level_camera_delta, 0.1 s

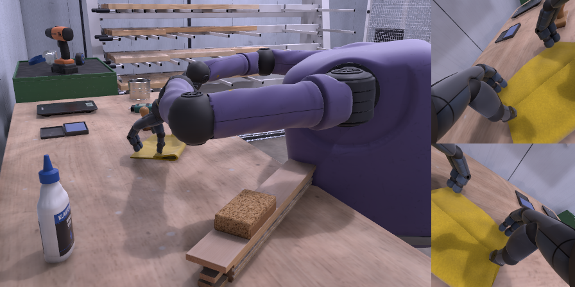R -159 357 1184, -4 100 -9, -100 -4 4, 44, tips 17 10 106, 26 70 107, 7 70 107. L -182 360 1026, -2 100 10, 97 4 -24, 45, tips 17 -10 106, 26 -71 106, 7 -71 106. Camera 389, 0 32 95, 100 0 0

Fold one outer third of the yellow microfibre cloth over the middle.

R491501500499500498485t500508499i500494499m500497499 L492501502499501498492t500495500i500504499m500503499
